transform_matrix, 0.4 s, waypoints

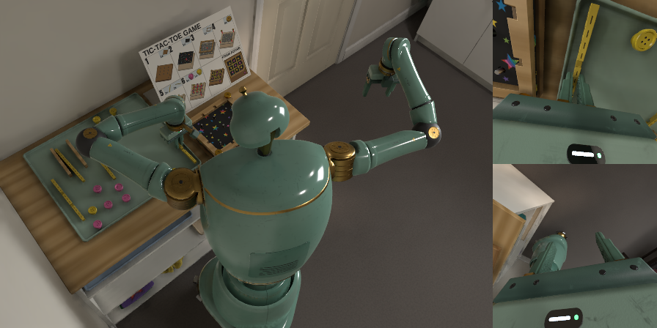R 405 -509 204, 0 0 -100, -17 -99 0, 75. L 439 222 32, 0 0 -100, -49 87 0, 9. Base. Camera -499 257 1386, 50 -17 -85, -23 -97 5
right matrix: 0.986 -0.170 0.004 0.405 -0.170 -0.986 0.000 -0.509 0.004 0.000 -1.000 0.204; gripper: 0.075
left matrix: -0.871 -0.491 0.004 0.439 -0.491 0.871 0.004 0.222 -0.006 0.002 -1.000 0.032; gripper: 0.009
base: 0.000 0.000 0.000

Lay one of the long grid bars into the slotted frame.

right matrix: 0.986 -0.170 0.004 0.405 -0.170 -0.986 0.000 -0.509 0.004 -0.001 -1.000 0.204
left matrix: -0.842 -0.540 0.005 0.439 -0.540 0.842 0.004 0.219 -0.006 0.001 -1.000 0.073; gripper: 0.006
